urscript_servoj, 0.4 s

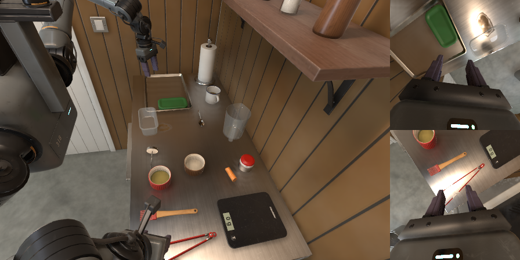R joints 41 110 -31 136 -60 26 -114, 342 -363 202, 25 36 -90, 92 -38 10, 50. L joints -2 123 11 128 -66 28 -79, 374 384 235, 12 -5 -99, -63 -78 -3, 55. Torso joints 505. Base. Camera 371 -512 735, 19 67 -72, 98 -20 7
servoj([0.7128, 1.9174, -0.5450, 2.3656, -1.0449, 0.4481, -1.9927]) # right
rq_move(120) # right
servoj([-0.0288, 2.1494, 0.1969, 2.2339, -1.1594, 0.4858, -1.3755]) # left
rq_move(105) # left
set_torso([0.505])
set_base([0.000, 0.000, 0.0000])

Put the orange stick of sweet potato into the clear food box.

servoj([0.6224, 1.6340, -0.5462, 2.1899, -1.0953, 0.3572, -2.2016]) # right
servoj([-0.0278, 2.0554, 0.1237, 2.2274, -1.1200, 0.3516, -1.3324]) # left
rq_move(166) # left
set_base([0.000, 0.000, -0.0003])
